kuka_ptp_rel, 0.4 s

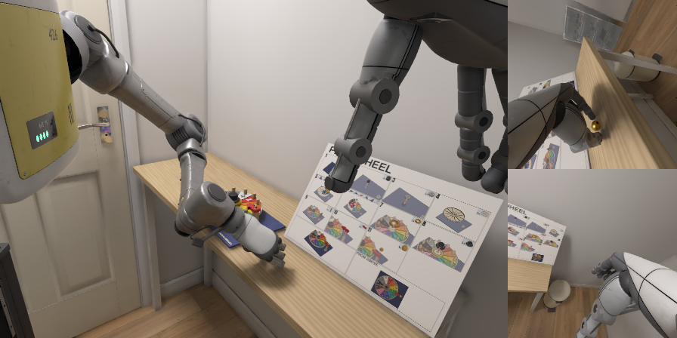R joints 45 83 -12 118 -101 91 -138, 514 -334 438, 0 0 -100, 100 0 0, 104, tips 9 -10 133, 25 112 135, 7 113 135, -11 113 131. L joints 38 38 -89 111 -17 -73 43, 534 95 17, 50 42 -76, -65 76 0, 15, tips 15 -29 134, 17 -73 135, 7 -47 73, -11 -43 67. Torso joints 823. Base. Camera 359 -525 519, 17 91 -38, 99 -16 5

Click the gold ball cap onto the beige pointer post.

R: PTP_REL {A1 0.06, A2 -0.03, A3 -0.04, A4 0.02, A5 -0.02, A6 0.04, A7 0.04}
L: PTP_REL {A1 0.54, A2 2.30, A3 3.86, A4 3.27, A5 8.26, A6 2.84, A7 0.99}
L: GRIP(16.1)
L: SET_middle({middle_x 0.0, middle_y 0.7, middle_z 1.6})
L: SET_ring({ring_x 0.3, ring_y 0.1, ring_z 2.7})
